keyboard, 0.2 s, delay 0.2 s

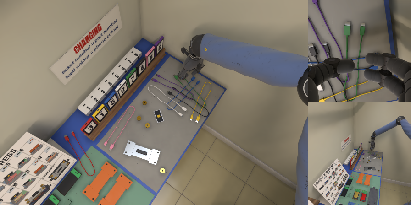R 199 977 537, 0 100 -1, 81 0 59, 16, tips 0 -20 159, 15 19 160, -15 19 160. Base. Camera 1880, 1 94 35, 100 -1 0

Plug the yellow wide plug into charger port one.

-
